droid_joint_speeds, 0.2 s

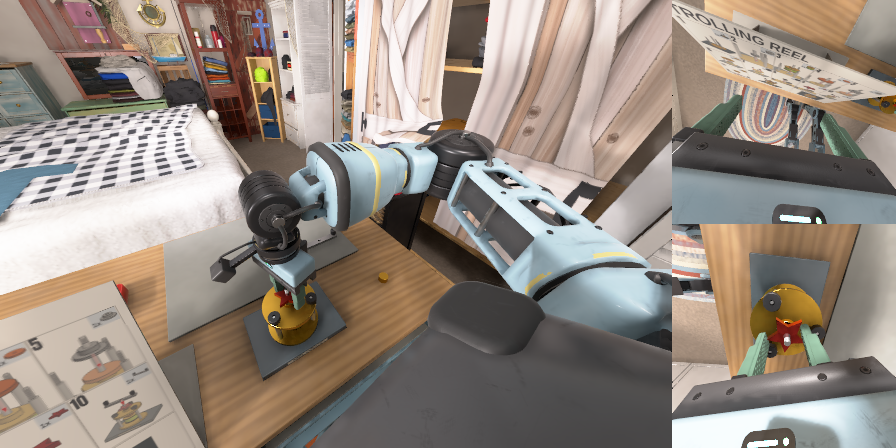R joints 122 38 -92 117 -87 89 -24, 436 -136 122, 1 0 -100, 97 22 1, 44. L joints 5 138 41 104 134 -87 40, 436 283 338, 0 0 -100, 0 -100 0, 110. Torso joints 400. Base. Head -38 39. Camera 184 -53 496, 61 -48 -63, -62 -79 0

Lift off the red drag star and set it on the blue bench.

[0.09, 0.00, 0.07, -0.01, 0.12, 0.08, 0.00, 0.69, 0.00, 0.00, 0.00, 0.00, 0.00, 0.00, 0.00, 0.00, 0.000, 0.000, 0.000, 0.00, 0.00, 0.00]
